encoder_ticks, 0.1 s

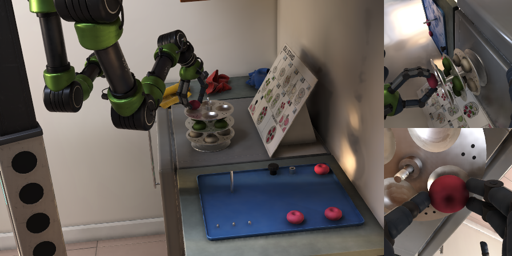R joints -45 18 94 -20 -77 -151, 492 142 1014, 0 0 -100, -97 -25 0, 37, tips 0 -27 145, 12 27 147, -12 26 146. L joints 52 -9 107 34 -106 -136, 345 299 985, 18 -92 -35, 30 39 -87, 126, tips 0 75 145, 12 -74 147, -12 -74 147. Torso joints 747. Base. Camera -230 -1378 1704, 38 82 -42, 89 -45 -7
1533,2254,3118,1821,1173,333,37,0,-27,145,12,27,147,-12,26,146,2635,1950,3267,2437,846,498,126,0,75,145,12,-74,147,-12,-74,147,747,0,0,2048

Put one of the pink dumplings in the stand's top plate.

1533,2251,3112,1819,1184,335,22,0,-24,145,12,23,146,-12,24,146,2635,1950,3267,2437,846,498,126,0,75,145,12,-74,147,-12,-74,147,747,0,0,2048
